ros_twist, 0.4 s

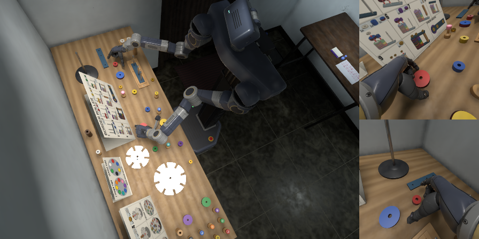R 495 -509 55, 34 26 -91, 61 -80 0, 72, tips 15 -12 123, 16 106 124, 6 43 75, -10 40 66, -21 39 60. L 508 1 20, -23 -35 -91, -84 54 0, 48, tips 15 -4 124, 15 -89 125, 6 -44 74, -10 -40 66, -21 -39 60. Base. Camera 656 430 1393, -26 -26 -93, -89 44 13

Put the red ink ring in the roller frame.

right_twist: {linear: {x: 0.000, y: 0.000, z: 0.000}, angular: {x: 0.00, y: 0.00, z: 0.00}}
right_gripper: {position: 0.072}
right_thumb: {thumb_x: 0.000, thumb_y: 0.000, thumb_z: 0.000}
right_index: {index_x: 0.000, index_y: 0.000, index_z: 0.000}
right_middle: {middle_x: 0.000, middle_y: 0.000, middle_z: 0.000}
right_ring: {ring_x: 0.000, ring_y: 0.000, ring_z: 0.000}
right_little: {little_x: 0.000, little_y: 0.000, little_z: 0.000}
left_twist: {linear: {x: 0.000, y: -0.003, z: -0.004}, angular: {x: 0.00, y: 0.00, z: 0.00}}
left_gripper: {position: 0.027}
left_thumb: {thumb_x: 0.000, thumb_y: -0.036, thumb_z: -0.001}
left_index: {index_x: 0.000, index_y: 0.036, index_z: 0.000}
left_middle: {middle_x: 0.000, middle_y: 0.000, middle_z: 0.000}
left_ring: {ring_x: 0.000, ring_y: 0.000, ring_z: 0.000}
left_little: {little_x: 0.000, little_y: 0.000, little_z: 0.000}
cmd_vel: {linear: {x: 0.000, y: 0.000}, angular: {z: 0.000}}
